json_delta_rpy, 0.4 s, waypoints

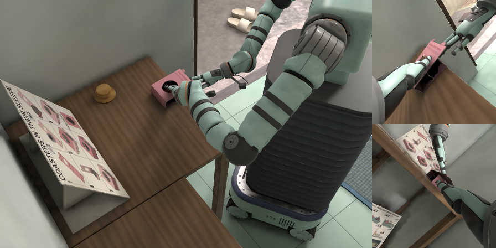R 403 86 759, 43 32 -85, 68 50 53, 24, tips 47 87 63, 22 120 81, 3 128 87. L 426 213 809, 0 -1 -100, -79 61 -1, 26, tips 47 -87 62, 22 -121 81, 3 -131 83. Base. Camera 63 1025 1906, 23 -55 -80, -93 -37 -2

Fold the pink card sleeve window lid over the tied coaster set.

{"right": {"position": {"x": 0.6, "y": 0.4, "z": -0.7}, "rotation": {"roll": -0.3, "pitch": 0.3, "yaw": 0.1}, "thumb": {"thumb_x": 0.1, "thumb_y": 0.0, "thumb_z": 0.0}, "index": {"index_x": 0.0, "index_y": -0.3, "index_z": 0.3}, "middle": {"middle_x": 1.0, "middle_y": 2.0, "middle_z": -2.0}}, "left": {"position": {"x": 2.1, "y": 0.6, "z": -19.6}, "rotation": {"roll": 1.4, "pitch": -9.6, "yaw": 0.3}, "grip": 0.27, "thumb": {"thumb_x": 0.1, "thumb_y": 0.1, "thumb_z": 1.0}, "index": {"index_x": -0.1, "index_y": 0.4, "index_z": 0.0}, "middle": {"middle_x": -0.3, "middle_y": 9.1, "middle_z": 10.3}}, "base": {"forward": 0.1, "left": 0.0, "turn_left": 0.0}}
